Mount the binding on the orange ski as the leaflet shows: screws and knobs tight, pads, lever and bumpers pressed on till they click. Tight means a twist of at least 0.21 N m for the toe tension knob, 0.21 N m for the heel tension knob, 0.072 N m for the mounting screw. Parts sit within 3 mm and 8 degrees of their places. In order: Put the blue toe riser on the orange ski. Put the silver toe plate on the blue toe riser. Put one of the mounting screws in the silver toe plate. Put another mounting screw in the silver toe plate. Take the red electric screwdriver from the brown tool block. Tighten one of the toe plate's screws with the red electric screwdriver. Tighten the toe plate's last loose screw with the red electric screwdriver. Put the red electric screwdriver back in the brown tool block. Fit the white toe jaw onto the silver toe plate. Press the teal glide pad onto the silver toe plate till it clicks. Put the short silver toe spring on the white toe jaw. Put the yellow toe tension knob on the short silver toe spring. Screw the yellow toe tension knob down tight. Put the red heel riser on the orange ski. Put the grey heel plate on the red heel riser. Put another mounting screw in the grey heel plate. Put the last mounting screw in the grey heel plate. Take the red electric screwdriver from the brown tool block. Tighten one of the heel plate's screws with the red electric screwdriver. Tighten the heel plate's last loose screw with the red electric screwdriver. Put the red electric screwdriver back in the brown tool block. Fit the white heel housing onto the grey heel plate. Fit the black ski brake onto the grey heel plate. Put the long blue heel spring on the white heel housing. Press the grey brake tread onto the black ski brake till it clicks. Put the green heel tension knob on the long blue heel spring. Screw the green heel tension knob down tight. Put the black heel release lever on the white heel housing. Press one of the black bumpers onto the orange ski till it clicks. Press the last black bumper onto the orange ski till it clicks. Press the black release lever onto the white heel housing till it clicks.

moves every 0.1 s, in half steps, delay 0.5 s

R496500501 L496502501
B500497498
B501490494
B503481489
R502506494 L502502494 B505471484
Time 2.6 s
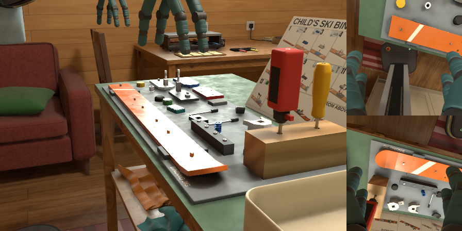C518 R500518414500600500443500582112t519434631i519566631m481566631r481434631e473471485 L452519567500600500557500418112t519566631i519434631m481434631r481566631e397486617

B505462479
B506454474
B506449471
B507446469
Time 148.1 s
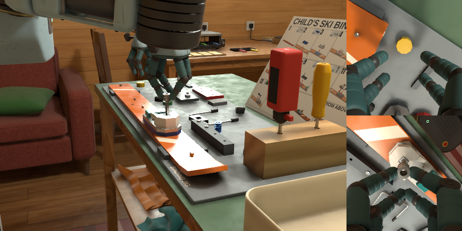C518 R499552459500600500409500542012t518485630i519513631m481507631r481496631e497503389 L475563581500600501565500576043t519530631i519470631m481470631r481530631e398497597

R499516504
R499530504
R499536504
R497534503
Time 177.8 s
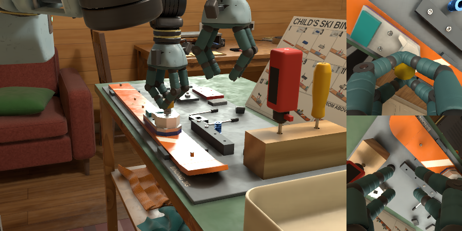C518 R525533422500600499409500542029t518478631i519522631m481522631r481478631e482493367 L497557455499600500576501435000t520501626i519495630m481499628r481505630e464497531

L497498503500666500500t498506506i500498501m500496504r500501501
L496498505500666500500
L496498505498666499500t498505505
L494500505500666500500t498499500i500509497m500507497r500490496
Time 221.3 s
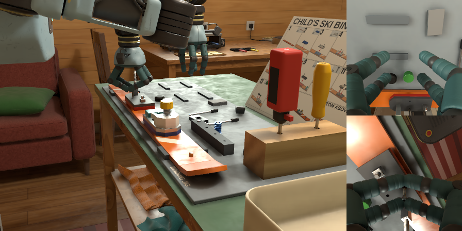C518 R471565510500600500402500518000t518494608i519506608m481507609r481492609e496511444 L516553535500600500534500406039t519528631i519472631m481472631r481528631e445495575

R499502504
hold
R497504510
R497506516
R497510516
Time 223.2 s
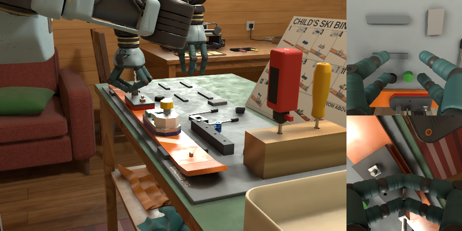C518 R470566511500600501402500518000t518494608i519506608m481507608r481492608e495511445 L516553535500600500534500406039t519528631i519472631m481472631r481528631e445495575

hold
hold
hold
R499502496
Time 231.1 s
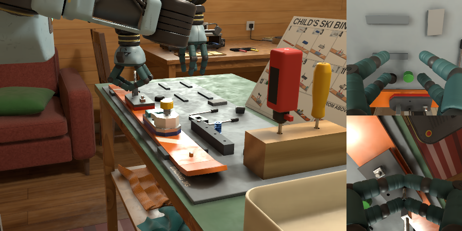C518 R471565510500600500402500518000t518494608i519506608m481507609r481492609e496511444 L516553535500600500534500406039t519528631i519472631m481472631r481528631e445495575

hold
hold
hold
hold
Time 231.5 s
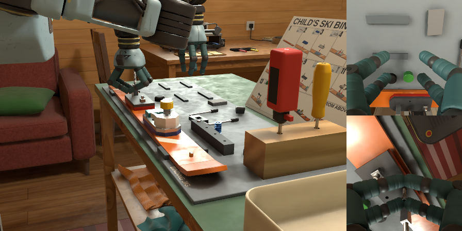C518 R471567510500600500402500518000t518494608i519506608m481507609r481492609e496511444 L516553535500600500534500406039t519528631i519472631m481472631r481528631e445495575

R498510501
R494516500
hold
hold
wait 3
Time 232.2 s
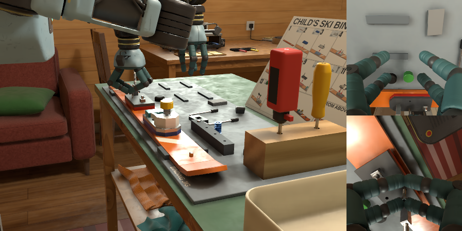C518 R471567509500600500402500518000t518494608i519506608m481507609r481492609e496511444 L516553535500600500534500406039t519528631i519472631m481472631r481528631e445495575

hold
hold
hold
hold
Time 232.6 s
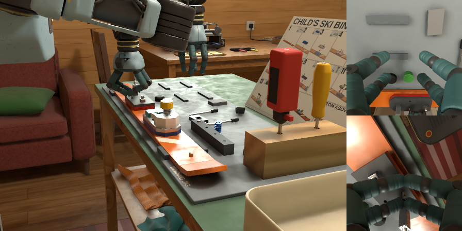C518 R470568509500600500402500518000t518494608i519506608m481507609r481492609e496512444 L516553535500600500534500406039t519528631i519472631m481472631r481528631e445495575

hold
hold
hold
hold
hold
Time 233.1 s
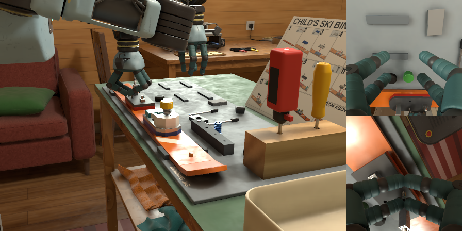C518 R470568509500600500402500518000t518494608i519506608m481507609r481492609e496512444 L516553535500600500534500406039t519528631i519472631m481472631r481528631e445495575

hold
R499512504
R499520504
R499520504
Rr500505497
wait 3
R499502504t500500499i500498499m500498498r500503497
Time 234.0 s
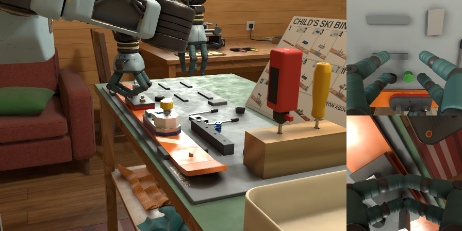C518 R470570509500600500402500518000t518494608i519506608m481507609r481492609e496513444 L516553535500600500534500406039t519528631i519472631m481472631r481528631e445495575

Rt500496500i500503500m500502499r500499499
Rt500493501i500506501m500506500r500495500
Rt500494501i500506501
R499498502t500494501i500506501m500506501r500494501
R504478501500494500500t500496500i500505500m500505500r500495500
R512458493500484500500m500503500r500497500
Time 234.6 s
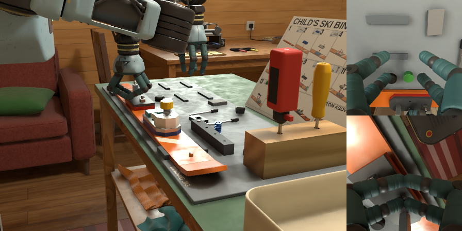C518 R470571509500600500402500518000t518494608i519506608m481507609r481492609e496513444 L516553535500600500534500406039t519528631i519472631m481472631r481528631e445495575

R535452475500452500500
R558462453500418500500
R580476437500390500500
R594490426498374499500
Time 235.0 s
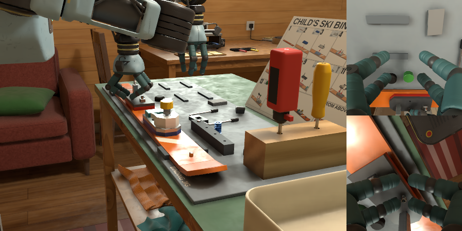C518 R470570509500600500402500518010t518487609i519513609m481513609r481487609e496513444 L516553535500600500534500406039t519528631i519472631m481472631r481528631e445495575

R599496422498366499500
R600500420499364498500
R600500420499362498500
R600500418499362498500
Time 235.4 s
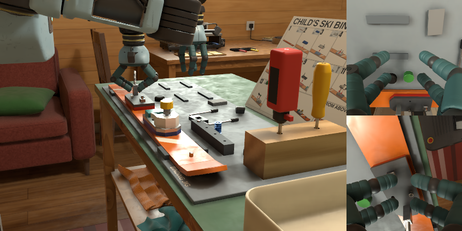C518 R476564504500600501400500491015t518485609i519515609m481515609r481485609e498509439 L516553535500600500534500406039t519528631i519472631m481472631r481528631e445495575

R602500418498360499500
R600500420498362499500
R597502421498364499500
R594500426500372500500
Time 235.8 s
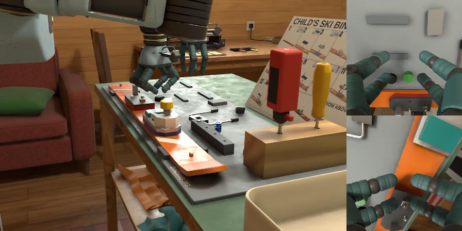C518 R493563490500600500437500422015t518485609i519515609m481515609r481485609e503504420 L516553535500600500534500406039t519528631i519472631m481472631r481528631e445495575

R577502438501394498500
R558502453501418498500
R536502471499450498500
R517500486498472499500
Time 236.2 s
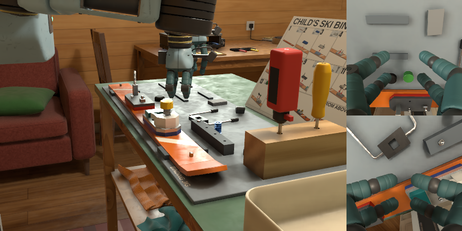C518 R509562477500600500506500400015t518485609i519515609m481515609r481485609e503501407 L516553535500600500534500406039t519528631i519472631m481472631r481528631e445495575

hold
hold
R499502504500500500500
hold
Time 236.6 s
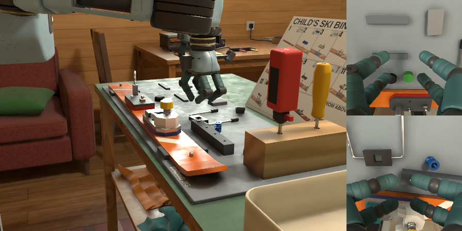C518 R519562469500600501550501414015t518485609i519515609m481515609r481485609e502500400 L516553535500600500534500406039t519528631i519472631m481472631r481528631e445495576

R499504504
R499518502
R499532502e490506470
R499548502
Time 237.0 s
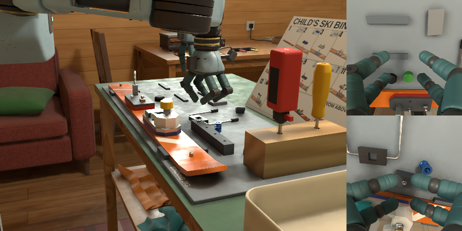C518 R520562468500600500557500418015t518485609i519515609m481515609r481485609e502499399 L516553535500600500534500406039t519528631i519472631m481472631r481528631e445495576

R499554504
R498552501
R498544501
R498530501
hold
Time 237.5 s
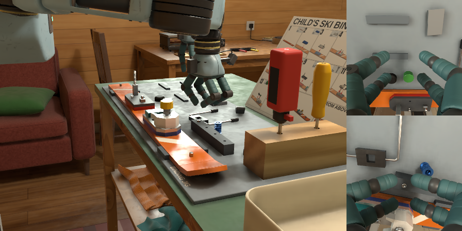C518 R521566468500600500557500418015t518485609i519515609m481515609r481485609e501500399 L516553535500600500534500406039t519528631i519472631m481472631r481528631e445495575

hold
hold
hold
Rt500505500i500495500m500495500r500505500
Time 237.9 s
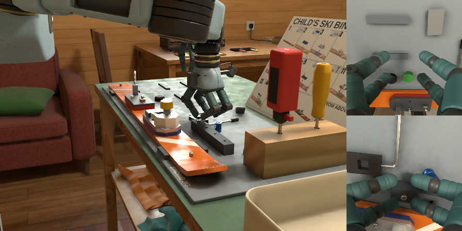C518 R521572467500600500557500418015t518485609i519515609m481515609r481485609e501502400 L516553535500600500534500406039t519528631i519472631m481472631r481528631e445495575

hold
Rt500505500i500495500r500505500
Rt500505500i500495500m500495500r500505500
Rt500505500i500495500m500495500r500505500
Rt500505500i500495500m500495500r500505500
Rt500502500i500497500m500499500r500501500
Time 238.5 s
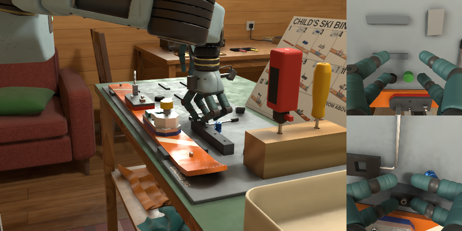C518 R521574467500600500557500418011t518487609i519514609m481514609r481486609e501503400 L516553535500600500534500406039t519528631i519472631m481472631r481528631e445495575

Rt500500499i500499498m500498498r500502498
Rt500501498i500497497m500497497r500503497
Rt500504497i500495496m500494497r500506497
hold
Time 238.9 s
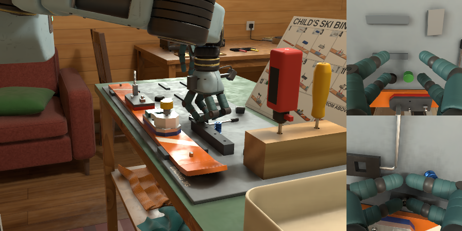C518 R521574467500600500557500418000t518492609i519509609m481509609r481491609e501503400 L516553535500600500534500406039t519528631i519472631m481472631r481528631e445495575

hold
R497496503
R497488503
R497480503
R498474501
R499472502
R499472502
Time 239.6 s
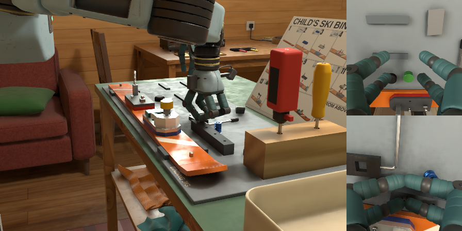C518 R521573467500600500557500418000t518495608i519506608m481508609r481493609e501503400 L516553535500600500534500406039t519528631i519472631m481472631r481528631e445495575

R499472504
R496472505500502500500
R484474518500512500500
R470478537500528500500
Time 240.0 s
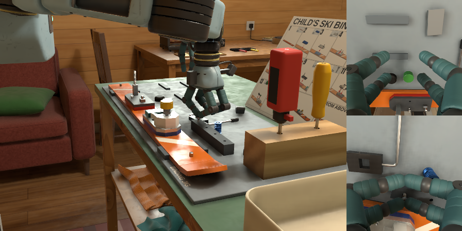C518 R521570467500600500557500418000t518495608i519506608m481508610r481493610e501502399 L516553535500600500534500406039t519528631i519472631m481472631r481528631e445495575

R444480569500554500500
R422482598500576500500
R404482621499594502500
R393484632499604502500e507502588
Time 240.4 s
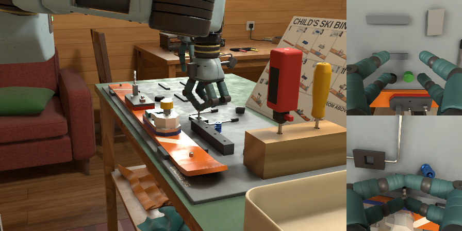C518 R520565468500600500556500417000t518495608i519506608m481508610r481493610e502500399 L516553535500600500534500406039t519528631i519472631m481472631r481528631e445495575

R387484637499610502500e501504594
R387484639500612500500
R390486634500610500500
R398494624502600501500
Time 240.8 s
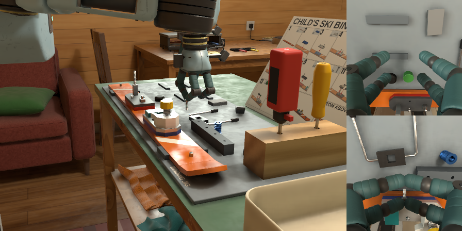C518 R512562478500600500531500405000t518495608i519506608m481508610r481493610e503500406 L516553535500600500534500406039t519528631i519472631m481472631r481528631e445495575

R421514595502576501500
R449534564502550501500
R475536534502528501500
hold
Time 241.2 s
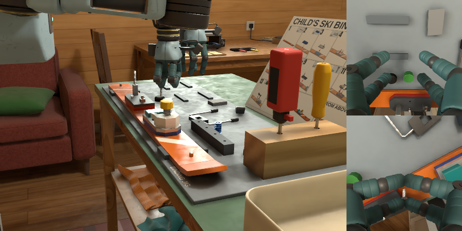C518 R496560499500600499474499404000t518495608i519506608m481508610r481493610e503501426 L516553535500600500534500406039t519528631i519472631m481472631r481528631e445495575

hold
hold
hold
hold
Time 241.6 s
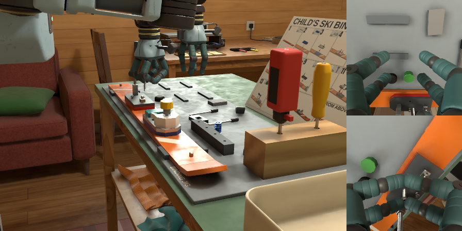C518 R484562513500600499437499422000t518495608i519506608m481508610r481493610e498504445 L516553535500600500534500406039t519528631i519472631m481472631r481528631e445495575

R499502504
hold
R499506504
R499512504
R499518504
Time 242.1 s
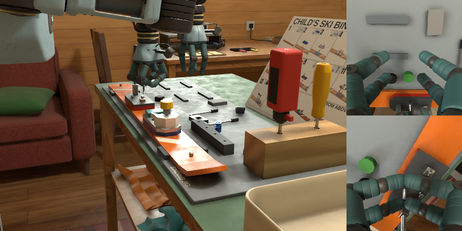C518 R483563514500600500435500424000t518495608i519506608m481508610r481493610e497504445 L516553535500600500534500406039t519528631i519472631m481472631r481528631e445495575

R499522504
R499520504
hold
hold
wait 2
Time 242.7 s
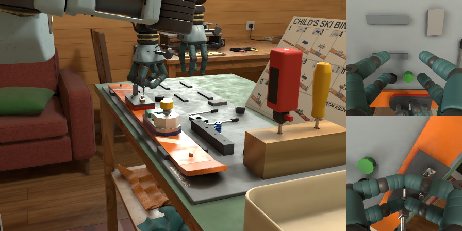C518 R483565514500600500435500424000t518495608i519506608m481508610r481493610e497505445 L516553535500600500534500406039t519528631i519472631m481472631r481528631e445495575

R499496504
R499484504
R499482504
hold
